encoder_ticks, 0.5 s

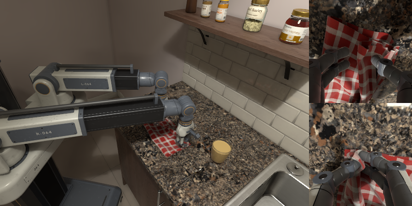R joints -26 88 266 2 -81 154, 691 147 27, 9 9 -99, -62 -77 -12, 0, tips 0 -7 146, 12 5 146, -12 4 147. L joints 9 91 83 0 -91 -136, 548 251 59, 0 0 -100, 60 80 0, 34, tips 0 26 146, 12 -25 147, -12 -25 147. Torso joints 692. Camera 646 -485 744, -14 78 -61, 98 19 2
1757,3052,266,2074,1121,3803,0,0,-7,146,12,5,146,-12,4,147,2154,3088,83,2050,1011,499,34,0,26,146,12,-25,147,-12,-25,147,692

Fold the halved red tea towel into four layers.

1757,3052,266,2074,1121,3803,0,0,27,122,12,-21,131,-12,-24,130,2158,3054,86,2059,1039,494,34,0,26,146,12,-25,146,-12,-25,146,692
